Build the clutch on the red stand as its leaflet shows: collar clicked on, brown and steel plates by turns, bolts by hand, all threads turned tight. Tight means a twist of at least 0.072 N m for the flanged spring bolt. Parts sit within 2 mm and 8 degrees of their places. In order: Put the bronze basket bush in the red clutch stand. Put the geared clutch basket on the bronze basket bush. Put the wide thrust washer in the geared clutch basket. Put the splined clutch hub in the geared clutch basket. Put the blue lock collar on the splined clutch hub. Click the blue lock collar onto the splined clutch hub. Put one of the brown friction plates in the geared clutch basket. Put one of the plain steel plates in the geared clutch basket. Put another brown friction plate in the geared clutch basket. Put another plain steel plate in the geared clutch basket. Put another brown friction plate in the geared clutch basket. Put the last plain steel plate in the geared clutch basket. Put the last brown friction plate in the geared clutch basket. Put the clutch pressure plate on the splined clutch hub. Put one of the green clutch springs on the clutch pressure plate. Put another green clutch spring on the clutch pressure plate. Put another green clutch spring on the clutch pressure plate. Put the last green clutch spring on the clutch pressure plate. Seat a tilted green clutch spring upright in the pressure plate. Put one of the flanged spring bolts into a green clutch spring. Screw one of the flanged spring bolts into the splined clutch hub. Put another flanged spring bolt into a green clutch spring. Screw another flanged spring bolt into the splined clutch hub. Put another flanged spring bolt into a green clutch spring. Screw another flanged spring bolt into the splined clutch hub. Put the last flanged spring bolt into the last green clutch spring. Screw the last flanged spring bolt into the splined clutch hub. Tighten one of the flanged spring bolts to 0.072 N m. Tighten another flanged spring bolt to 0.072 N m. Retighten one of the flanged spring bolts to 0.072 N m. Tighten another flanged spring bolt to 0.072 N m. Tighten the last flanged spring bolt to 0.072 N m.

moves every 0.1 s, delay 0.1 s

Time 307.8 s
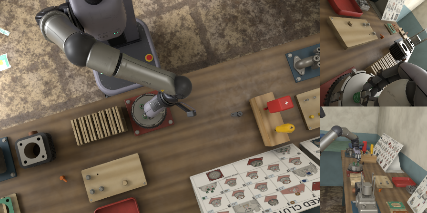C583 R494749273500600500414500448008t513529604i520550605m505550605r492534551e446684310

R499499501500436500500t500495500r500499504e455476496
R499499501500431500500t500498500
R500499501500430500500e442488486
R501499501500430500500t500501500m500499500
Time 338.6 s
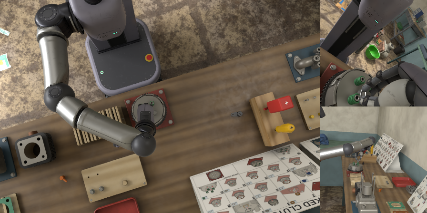C583 R485745271500600500501500600005t512529605i520545605m505549607r492535550e423711281

R501500501
R501503501
R501507502
R501509502
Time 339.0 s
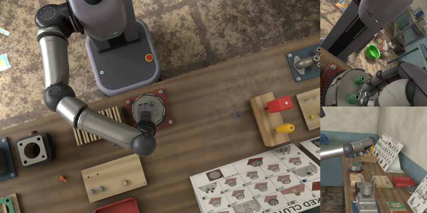C583 R485746271500600500501500600005t512529605i520545605m505549607r492535551e423711281

R501508501
R500507501
R500506501
hold
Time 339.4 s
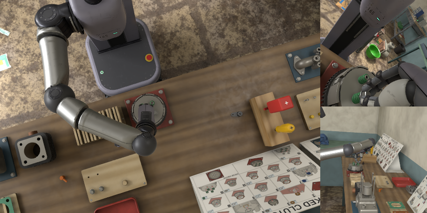C583 R485749271500600500501500600003t512530605i520545605m505548606r492535551e423713280

hold
R500502500t502509498i499497499m500495498
R500502499500504501500t502511497i499496499r500500499
R500502499500523501500r500500498e479503497
R500502500500545500500
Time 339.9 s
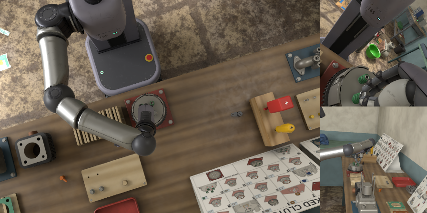C583 R485749271500600500502500600005t512528605i520544605m505548606r492535551e423713280

R499502500500562500500r500501498
R499502500500569500500
R500501500501571500500e440486510
R500501501501571499500
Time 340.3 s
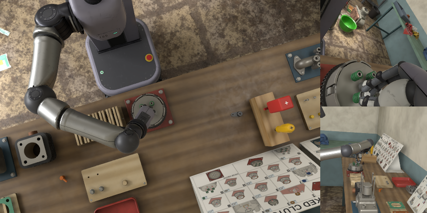C583 R485749270500600499559501580005t512528605i520544605m506548606r492536548e407711280

R500501501501570499500
R500501501501568499500e472459526
R500501502500565499500
R500501502500563499500
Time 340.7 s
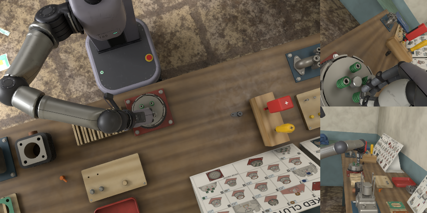C583 R485749270499600500599501510005t512528605i520544605m506548606r492536548e392701286

R500502503500562499500
R500502502500562499500
R499502501500563500500
R499502501500566500500
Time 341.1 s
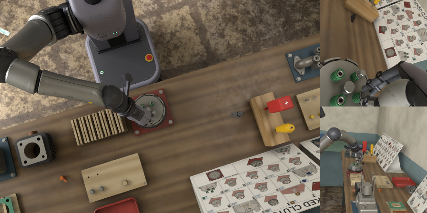C583 R485749271500600500581501441005t512529605i520544605m506548606r492536548e397679300

R499502500500569500500
R500502500499571500500e568488535
R500502501499571500500
R500502501499571500500t501511497i498495498m499493497r500500499e558512508
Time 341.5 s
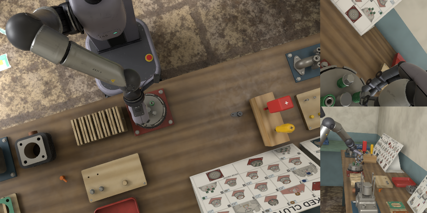C583 R485749270500600501514501401005t512529605i521545606m506549606r492536548e419668317

R500502501500571500500e548521491
R501501501500571500500e540529476
R501501502500564500500t501507498i499497499m500496498e532529476
R501501502500545501500t501501500i500499500m500499500
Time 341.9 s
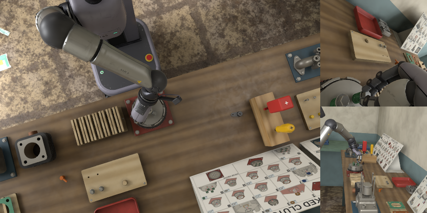C583 R485749270501600500436501423005t512529605i520544606m505548606r492536547e436673316

R500501502500516501500t501499500i500501500m501501500r500500501
R500501501500480500500t500497500i500503500m500503500
R500501501500453500500t500496500i500504500m500504500e470482504
R500501501500437500500t500494500i501509500m500507500r500499501
